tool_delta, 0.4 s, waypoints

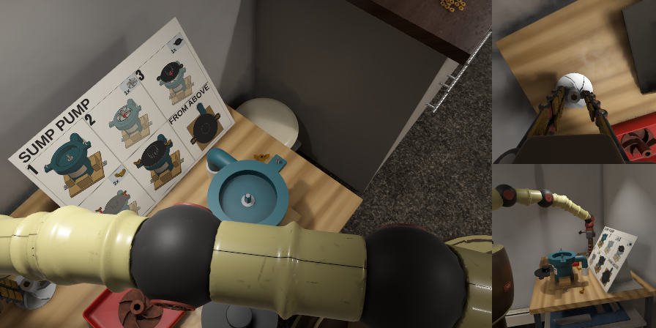R -449 902 169, 0 100 0, 86 0 51, 43. Camera 942, 0 90 44, 100 1 0

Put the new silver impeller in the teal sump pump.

R500500499500500500467
